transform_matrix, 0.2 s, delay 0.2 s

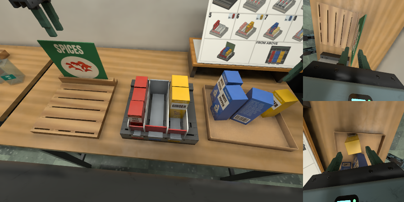R 502 -434 976, 0 0 -100, -97 -23 0, 72. L 574 333 1090, 0 0 -100, 100 0 0, 28. Base. Camera 193 6 1282, 58 5 -81, 8 -100 0
right matrix: 0.225 -0.974 -0.002 0.502 -0.974 -0.225 -0.003 -0.434 0.003 0.003 -1.000 0.976; gripper: 0.072
left matrix: 0.002 1.000 0.003 0.574 1.000 -0.002 -0.001 0.333 -0.001 0.003 -1.000 1.090; gripper: 0.028
base: 0.000 0.000 0.000

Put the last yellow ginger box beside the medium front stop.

right matrix: 0.226 -0.974 0.000 0.502 -0.974 -0.226 -0.004 -0.434 0.004 0.001 -1.000 0.934
left matrix: 0.002 1.000 0.003 0.574 1.000 -0.002 -0.001 0.333 -0.001 0.003 -1.000 1.089
